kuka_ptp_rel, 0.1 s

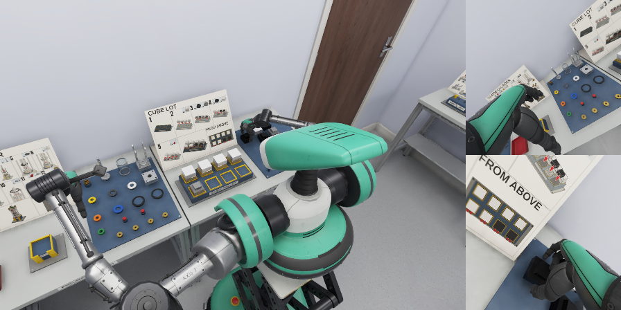R joints 79 47 -81 83 53 -54 44, 645 -227 30, 0 0 -100, 100 3 0, 39, tips 15 9 124, 15 84 125, 7 43 74, -10 40 66, -21 39 60. L joints 68 115 -41 96 112 -73 -11, 369 565 332, -1 0 -100, -100 1 1, 96, tips 15 12 123, 21 -106 124, 4 -106 125, -13 -107 122, -28 -104 102. Torso joints 229. Base. Camera -225 442 1017, 57 -39 -72, -51 -86 6

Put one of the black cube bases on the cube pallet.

R: PTP_REL {A1 -0.09, A2 0.01, A3 -0.03, A4 0.08, A5 -0.14, A6 0.04, A7 0.14}
R: GRIP(39.5)
